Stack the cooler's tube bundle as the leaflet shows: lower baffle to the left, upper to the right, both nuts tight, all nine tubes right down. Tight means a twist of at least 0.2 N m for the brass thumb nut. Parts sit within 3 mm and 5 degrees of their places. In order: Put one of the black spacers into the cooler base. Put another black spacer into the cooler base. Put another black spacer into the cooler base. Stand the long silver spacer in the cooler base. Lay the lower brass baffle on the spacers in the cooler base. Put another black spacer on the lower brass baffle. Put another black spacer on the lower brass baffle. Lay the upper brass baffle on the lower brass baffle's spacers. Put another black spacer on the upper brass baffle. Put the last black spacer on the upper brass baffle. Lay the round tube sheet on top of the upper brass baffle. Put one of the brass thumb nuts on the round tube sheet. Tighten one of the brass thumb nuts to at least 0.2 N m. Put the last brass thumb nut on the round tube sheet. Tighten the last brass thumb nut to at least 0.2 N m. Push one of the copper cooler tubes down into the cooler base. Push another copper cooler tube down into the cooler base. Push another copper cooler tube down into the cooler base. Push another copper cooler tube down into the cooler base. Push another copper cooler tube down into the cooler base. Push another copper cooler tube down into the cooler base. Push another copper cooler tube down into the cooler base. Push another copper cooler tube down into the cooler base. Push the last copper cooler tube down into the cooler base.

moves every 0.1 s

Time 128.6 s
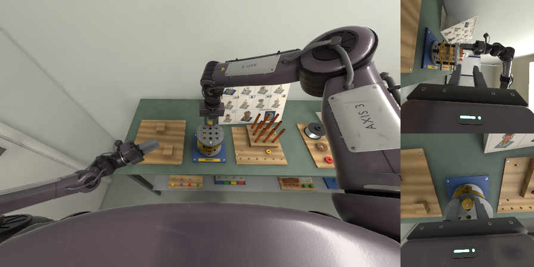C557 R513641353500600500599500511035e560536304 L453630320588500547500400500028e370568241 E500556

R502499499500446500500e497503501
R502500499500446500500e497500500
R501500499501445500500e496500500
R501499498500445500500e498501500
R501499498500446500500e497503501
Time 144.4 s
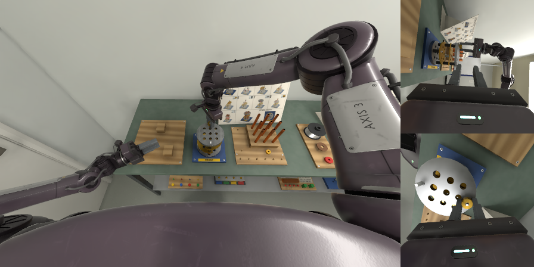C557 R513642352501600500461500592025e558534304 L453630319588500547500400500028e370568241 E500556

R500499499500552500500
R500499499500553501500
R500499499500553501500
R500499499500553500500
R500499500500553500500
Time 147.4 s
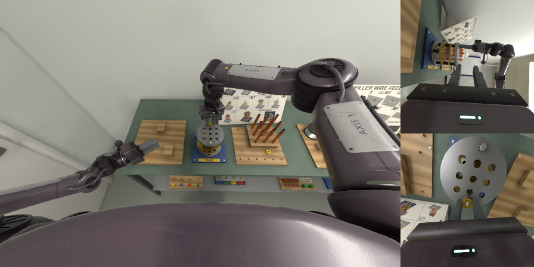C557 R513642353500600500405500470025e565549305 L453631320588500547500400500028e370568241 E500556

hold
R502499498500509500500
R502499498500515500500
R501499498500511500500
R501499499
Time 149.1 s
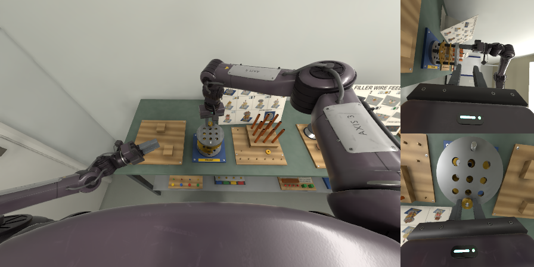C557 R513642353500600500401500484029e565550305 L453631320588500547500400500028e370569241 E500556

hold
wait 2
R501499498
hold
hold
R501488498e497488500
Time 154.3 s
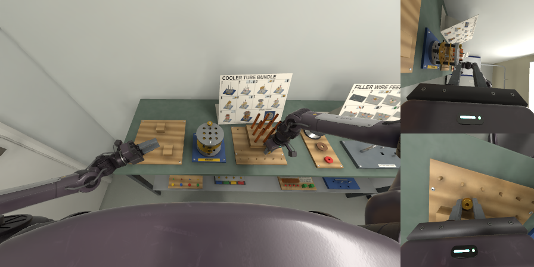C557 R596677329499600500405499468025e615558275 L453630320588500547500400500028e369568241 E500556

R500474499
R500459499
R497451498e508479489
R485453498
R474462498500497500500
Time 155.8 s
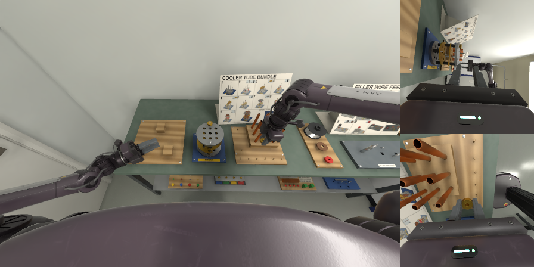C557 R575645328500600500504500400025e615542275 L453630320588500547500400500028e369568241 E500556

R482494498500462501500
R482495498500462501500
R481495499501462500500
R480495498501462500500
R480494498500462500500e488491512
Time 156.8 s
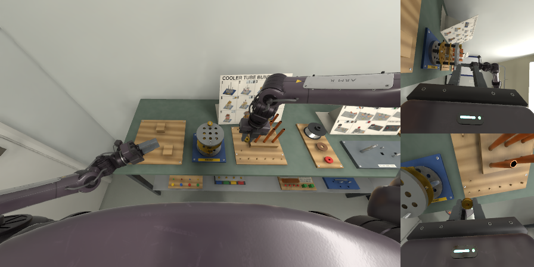C557 R553640327500600500600500494025e604535285 L453630320588500547500400500028e369568241 E500556

R480495498500463501500
R480494498500462501500e483489510
R480494498501462500500e483492510
R481495498501462500500e487500509
R481496498500462500500
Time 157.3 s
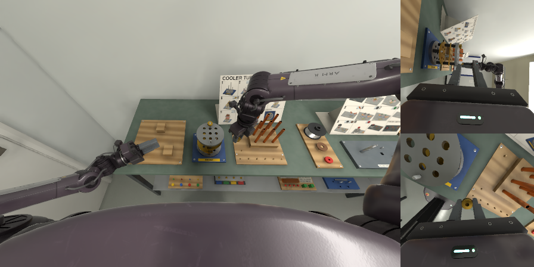C557 R542637327500600500578500562025e597532290 L453630320588500547500400500028e370568241 E500556

R481495498500462501500
R482495498500462501500
R483495498500462500500
R484495498500462500500
R484496498500462500500
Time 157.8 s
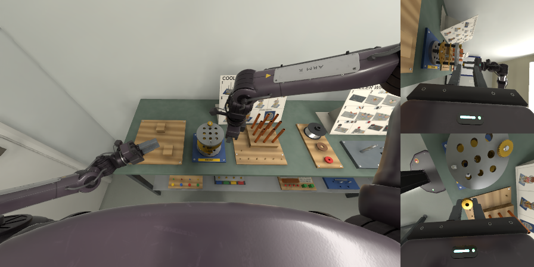C557 R532635326500600500516500599025e588528294 L453630320588500547500400500028e370568241 E500556

R485496498500462500500
R486496499500462501500
R487496499500462501500e488498504
R488497498500462500500e488499504
R488497498500462500500e486494503
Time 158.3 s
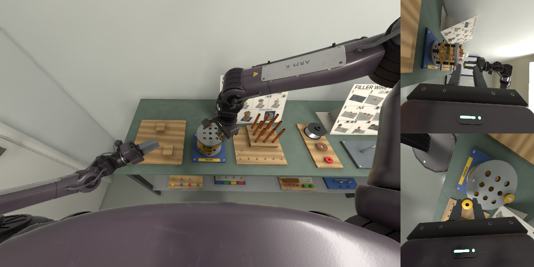C557 R523633326500600500445500584025e580525296 L453630320588500547500400500028e370568241 E500556

R488497498500463500500
R483497498500469500500
R479497498501477501500
R482501498501487501500
R488506498500496500500
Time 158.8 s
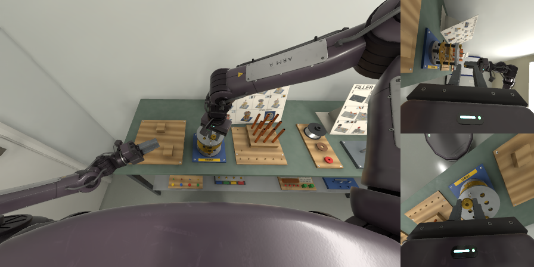C557 R514633326500600500412500547025e571522298 L453630320588500547500400500028e370568241 E500556

R494506498
R498503499
hold
hold
hold
hold
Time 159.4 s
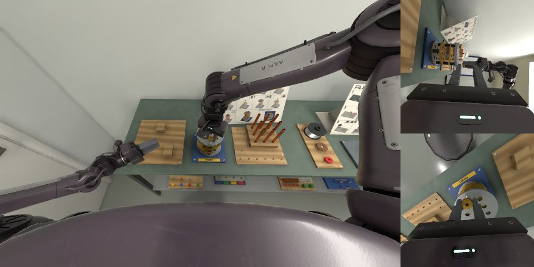C557 R512635326500600500412500547025e569523299 L453630320588500547500400500028e370568241 E500556

hold
hold
R502499499
hold
R502500498
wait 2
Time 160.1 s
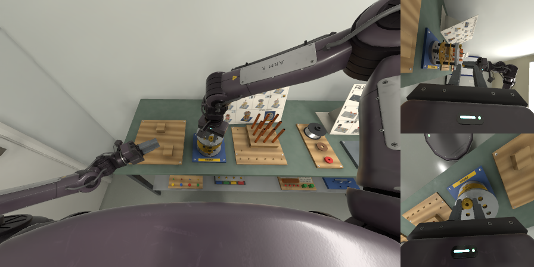C557 R512635326500600500412500547025e569523299 L453630320588500547500400500028e370568241 E500556

R501501499
R501504499
R501506499
R501506499
R501506498
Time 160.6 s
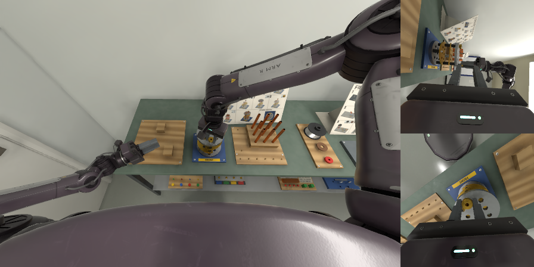C557 R512638326500600500412500547025e569525300 L453630320588500547500400500028e370568241 E500556

R501506498
R501506499
R501506499
hold
hold
hold
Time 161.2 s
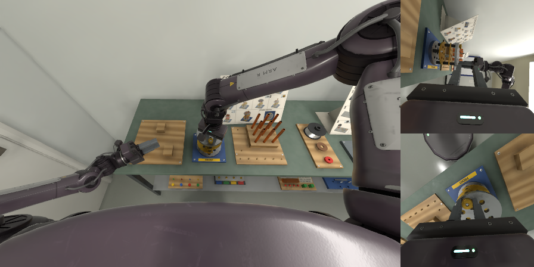C557 R512640326500600500412500547025e568527301 L453630320588500547500400500028e370568241 E500556

R500501499500522500500
R500501499500543500500
R500501499500550500500
R500501499500552500500
R500501499500552500500
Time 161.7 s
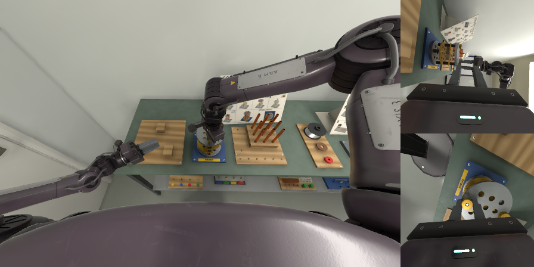C557 R512640326500600500464500593025e571533302 L453630320588500547500400500028e370568241 E500556

R500501499500551500500
R501501500500552500500e504512502
R501501500500552500500
R501501500500552500500
R501501499500552500500
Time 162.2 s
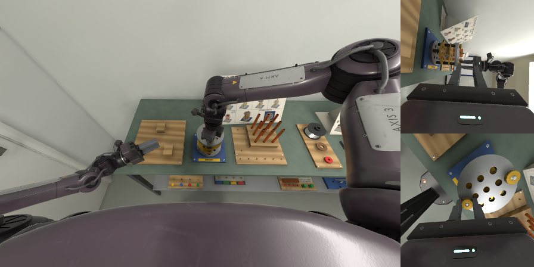C557 R512641326500600500549500587025e575540303 L453630320588500547500400500028e370568242 E500556

R501501499500552500500
R501501499500552500500e500510501
R501501499500552500500e499501500
R501501499500551500500
R501501499500551500500e496501501
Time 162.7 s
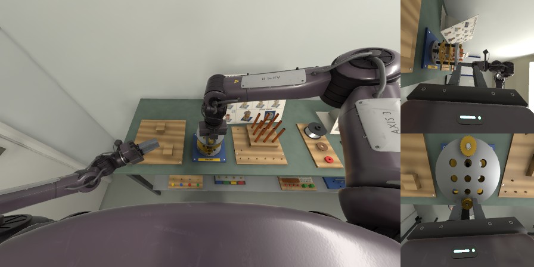C557 R512640326500600500600500499025e577543303 L453630320588500547500400500028e370568241 E500556

R501501499500552500500
R501501499500552500500e496500501
R501501499500551500500e495499501
R501501499500551500500e497503501
R501501499500552500500e496502501
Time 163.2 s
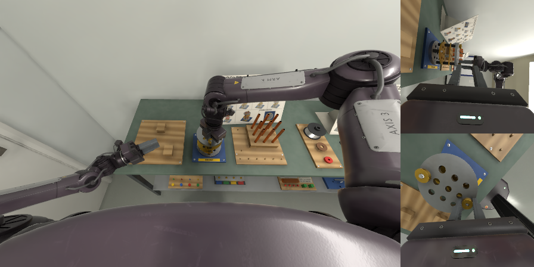C557 R512641326500600500554500416025e577544303 L453631320588500547500400500028e370568242 E500556

R501501499500552500500e497503501
R501501499499551500500e496501501
R501501499499551500500e496502501
R500501499500551500500e499499500
R500501499500552500500e499499500
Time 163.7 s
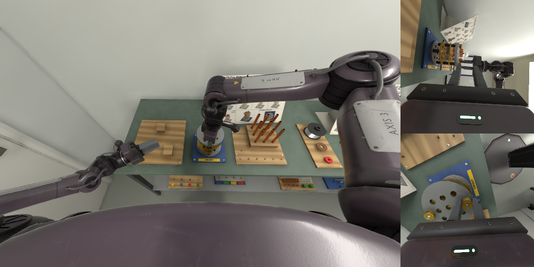C557 R512640326500600500461500408025e577543303 L453630320588500547500400500028e370568242 E500556

R500501499500552500500e498504501
R500501499500551500500e498501501
R500501499500547500510
R500501499500530500500
hold
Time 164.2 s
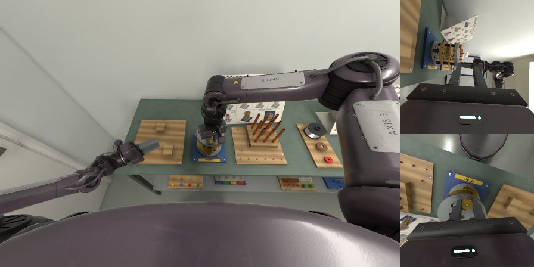C557 R512640326500600500405500468025e577545303 L453630320588500547500400500028e370568242 E500556

hold
hold
hold
hold
hold
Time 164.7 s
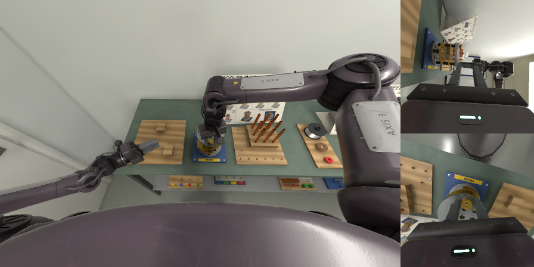C557 R512641325500600500405500469035e577545302 L453630320588500547500400500028e370568241 E500556

hold
R501499499500477500500e497491500
R501499499500454500500
R501499499500446500500
R501500499500446501500e493488500
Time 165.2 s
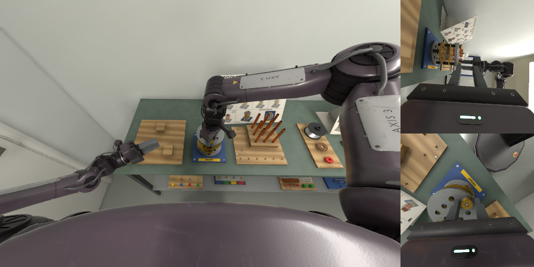C557 R512641326500600500443500418035e576541302 L453630320588500547500400500028e370568241 E500556

R502500499500446501500
R502499499500445500500
R501499498500445500500e490485499
R500499499501446500500
R501499499500446500500
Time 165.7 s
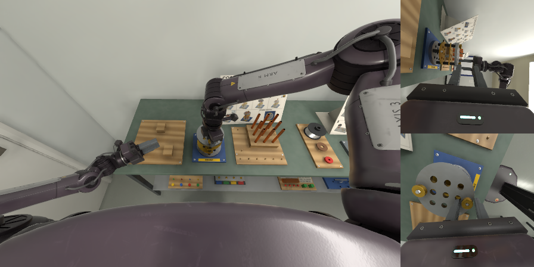C557 R512641325500600500543500410035e572533302 L453630320588500547500400500028e370568241 E500556

R501499499500446500500e489486498
R501499499500445501500
R502499499500445501500e494494499
R502499499500446501500
R501500499500446500500e498499500
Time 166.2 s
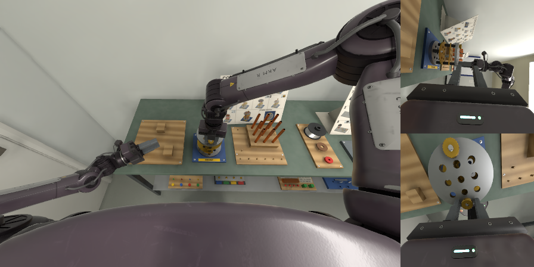C557 R512641326500600499600500492035e568527300 L453630320588500547500400500028e370568241 E500556

R501499499501446500500e500504501
R501499499500446501500e498502501
R501499499500445500500e499501501
R501499499501445500500e498501501
R501500499500446500500e499502501
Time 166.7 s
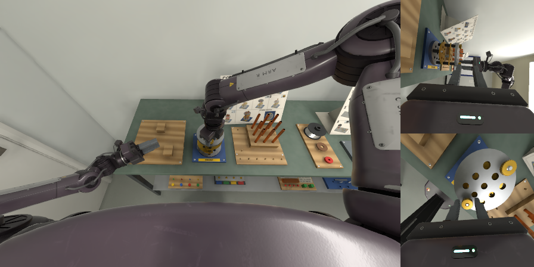C557 R512641326501600500557499582035e568527301 L453630320588500547500400500028e370568241 E500556

R501500499500446500500e499502501
R501499499500445501500e498500500
R501499499500445501500e499500500
R501499499500446500500e498500500
R501499499500450500500e498502501
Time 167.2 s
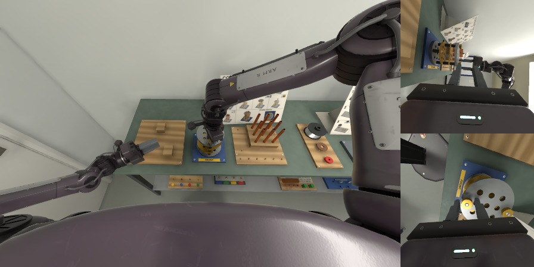C557 R512640326500600500458500591035e568527300 L453630320588500547500400500028e370568241 E500556

R501499499500469500500
R501500499500489500500
hold
R501499499500500500480
hold
hold
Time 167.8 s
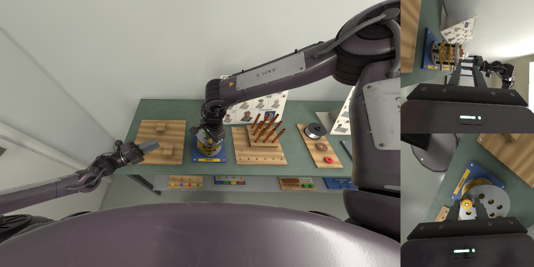C557 R512641326500600500442500581035e568527300 L453630320588500547500400500028e370568241 E500556

hold
hold
hold
R501499500500504500500
R501500500500524500500
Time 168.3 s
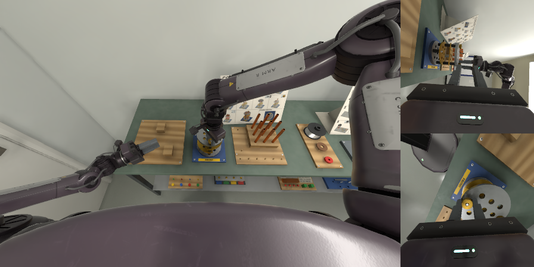C557 R512641326501600500444501583025e568527301 L453630320588500547500400500028e370568241 E500556

R501500500501544500500
R501500500501553500500
R501500500500555500500
R501500500500555500500
R501500500501555500500
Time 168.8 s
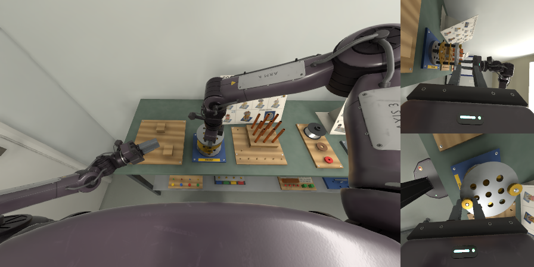C557 R512641326500600499534500594025e573535302 L453630320588500547500400500028e370568242 E500556

R501500500501555500500
R501500500500555500500e505512501
R501500500500555500500
R501500500501555500500
R501500500501555500500e502511501
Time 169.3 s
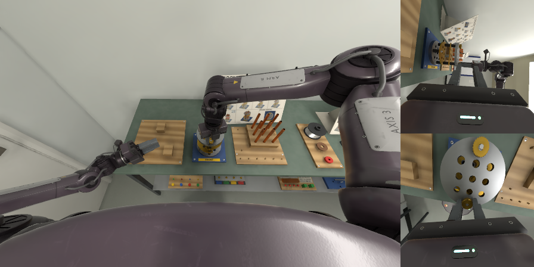C557 R512641326500600500599500517025e576543303 L453630320588500547500400500028e370568242 E500556

R501500500500555500500e497503501
R501500500500555500500e499500500
R501500500500555499500e496500501
R501500500500555499500e498502501
R501500500500554500500e497500501
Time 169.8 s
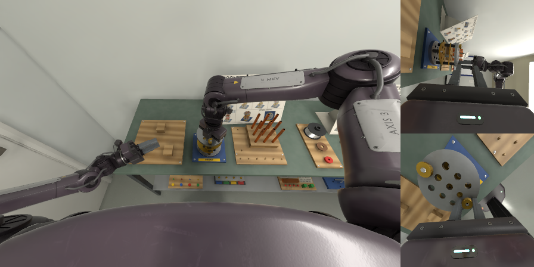C557 R512641326500600499564500423025e577544303 L453630320588500547500400500028e370568242 E500556

R501500500500554500500e497502501
R501500500500555499500e496498501
R501500500500555500500e499500500
R501500500500555500500e499500500
R501500500500555500500e499501500
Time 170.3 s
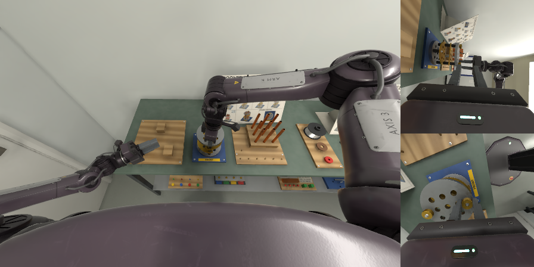C557 R512641326500600500465500406025e577543303 L453630320588500547500400500028e370568242 E500556

R501500500500554500500e496501501
R501500500500555500500e496500501
R501500500500551500511
R501500500500532500500
hold
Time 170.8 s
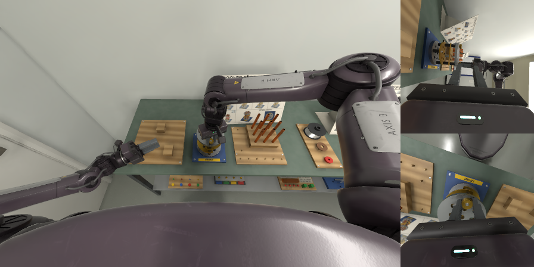C557 R512641326500600500405500468025e577545303 L453630320588500547500400500028e370568242 E500556

hold
hold
hold
R501499498
hold
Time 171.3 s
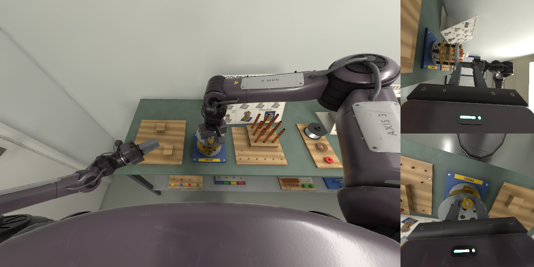C557 R512641326500600500405500469036e577545302 L453630320588500547500400500028e370568241 E500556

hold
hold
hold
R501500499500479500500
R501500499500457500500e495488500
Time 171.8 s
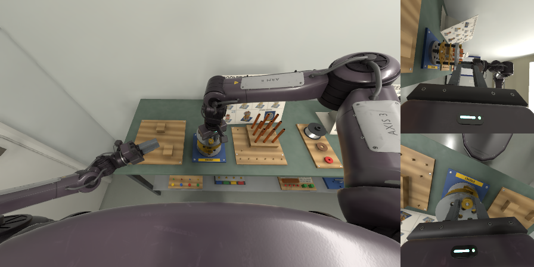C557 R512641326500600500414500449036e577544302 L453630320588500547500400500028e370568241 E500556

R501499499500449500500
R501498498500449500500
R501499498500449501500e493488500
R501500499500449501500
R501500499501449500500
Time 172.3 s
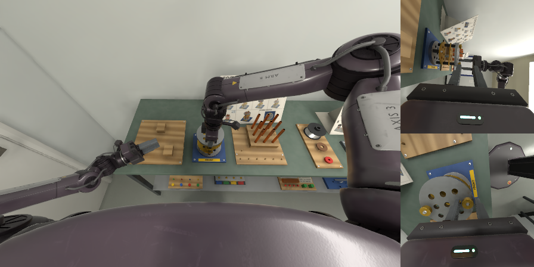C557 R512641326500600499495499400036e574537302 L453630320588500547500400500028e370568241 E500556

R501500498501449500500e491487499
R501499499500448500500
R501498499500449500500
R501499499500449501500e489487498
R501500499500449501500
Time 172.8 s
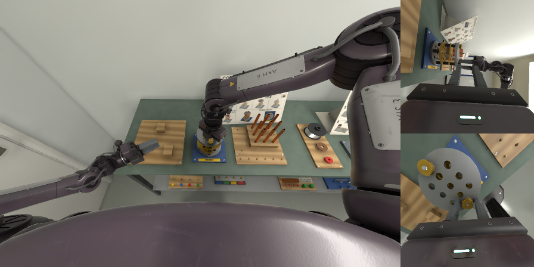C557 R512641326500600500580500441036e569530301 L453630320588500547500400500028e370568241 E500556

R502499499500449500500e494494499
R501499499500449500500e497499500
R501499499500449501500e499500500
R501499499500449501500e498499500
R501500499501449500500e498501501
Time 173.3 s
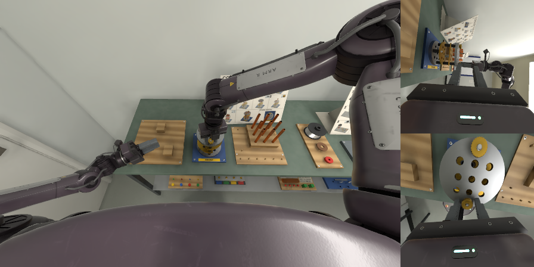C557 R512641326500600500594500534036e568527300 L453630320588500547500400500028e370568241 E500556

R501500499501449500500e499503501
R501499498500449500500e499500500
R501499499500449500500e500502501
R501499499500449500500
R502500499500449500500e498499500
